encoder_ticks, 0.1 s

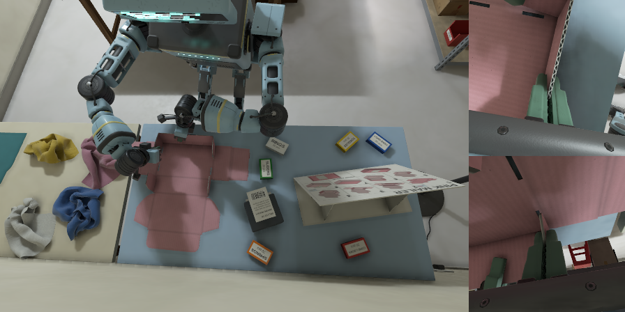R joints 123 20 -96 65 117 -109 46, 520 -141 49, -57 -2 -82, 5 -100 -1, 2. L joints 120 17 -90 112 71 -74 13, 452 -55 45, 22 -31 -92, -97 -12 -20, 2. Torso joints 306. Base. Camera 810 310 980, -32 -12 -94, -20 98 -6
3443,2270,956,2790,3375,809,2568,2,3409,2237,1023,3328,2851,1211,2194,2,306,0,0,2048

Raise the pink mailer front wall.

3443,2270,956,2791,3374,809,2568,0,3406,2238,1023,3326,2851,1212,2200,0,306,0,0,2048
